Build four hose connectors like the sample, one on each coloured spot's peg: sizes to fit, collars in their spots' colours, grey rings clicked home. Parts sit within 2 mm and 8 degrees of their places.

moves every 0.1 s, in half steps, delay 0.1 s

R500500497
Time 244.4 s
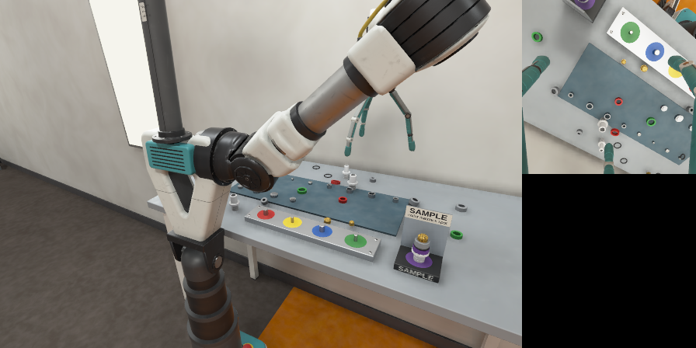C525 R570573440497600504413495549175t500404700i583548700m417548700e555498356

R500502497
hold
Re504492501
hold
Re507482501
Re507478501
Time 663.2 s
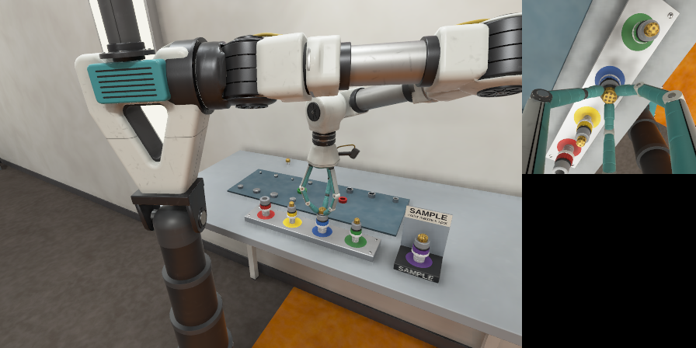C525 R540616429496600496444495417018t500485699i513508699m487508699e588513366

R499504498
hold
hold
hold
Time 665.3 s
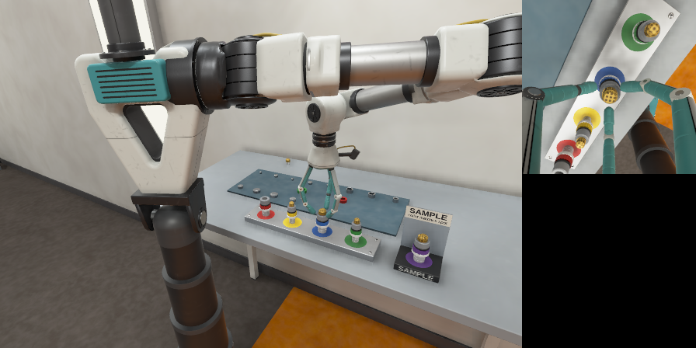C525 R540617429496600496444495417038t500474700i522512699m478513700e588513366

R495482498
R497468504
R501458515
R510464545
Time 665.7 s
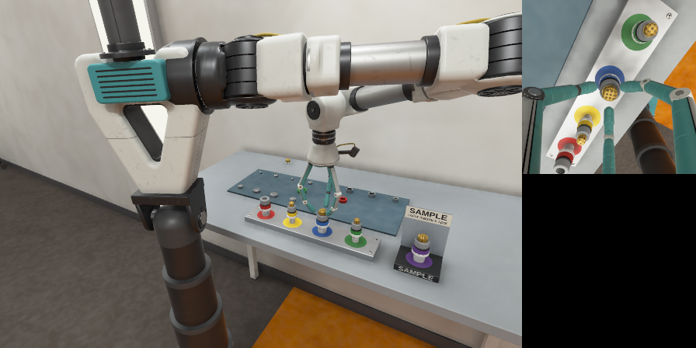C525 R540615429496600496444495417038t500474700i522512699m478513700e588513366

R519476574
R526486597
R531492610
R531500615502504499500
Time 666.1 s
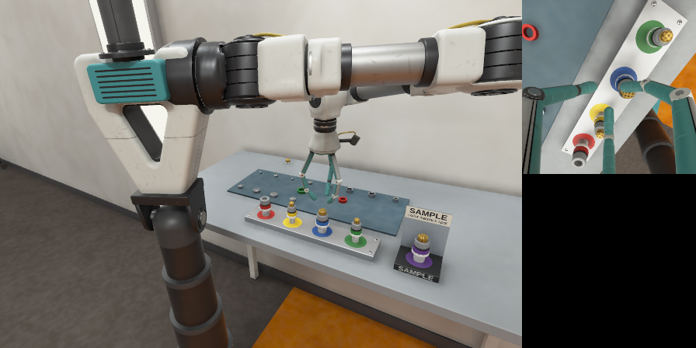C525 R543610439496600496444495417038t500474700i522512699m478513700e589514372

R529508616502508499500
R528514617502514499500
R525516616502516499500
R527518615502520499500e497516597
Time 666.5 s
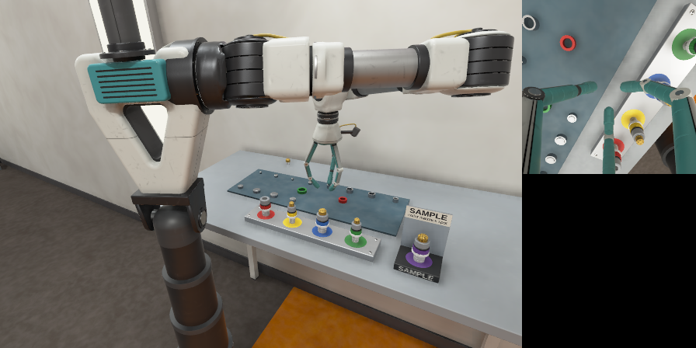C525 R548610458495600496441494419038t500474700i522512699m478513700e591518387

R527518612502522499500
R528516614502524499500
R529514616502526499500
R529512616502526499500
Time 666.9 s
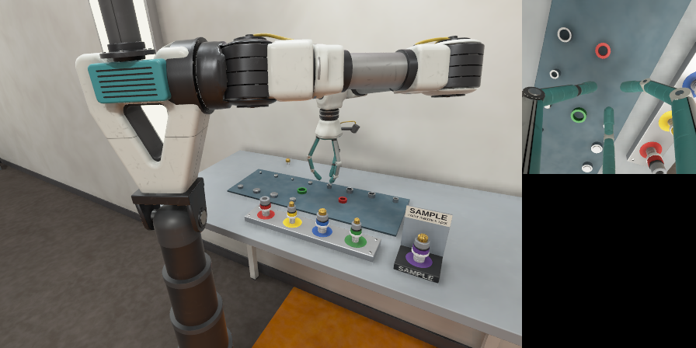C525 R553613476495600497433494426038t500474700i522512699m478513700e590521402

R528512617502528499500
R526516618502528499500
R522518619502528499500
R522518619502528499500
